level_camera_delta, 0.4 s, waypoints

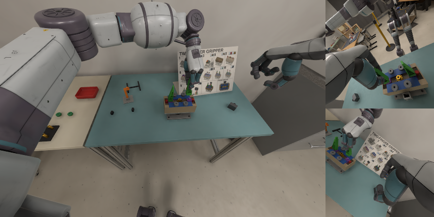R 382 262 348, 0 100 0, -26 0 97, 13, tips 24 34 133, 26 82 135, 9 54 93. L 138 351 445, 3 100 -5, -25 5 97, 4, tips 21 -41 152, 24 -74 154, 9 -56 78. Base. Head 11 51. Camera 561, 0 77 63, 100 0 0

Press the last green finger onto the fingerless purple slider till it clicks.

R499500500500500500501t500500500i499501500m500500500 L511514491500510500496t502486496i502513495m500500500 B500500500
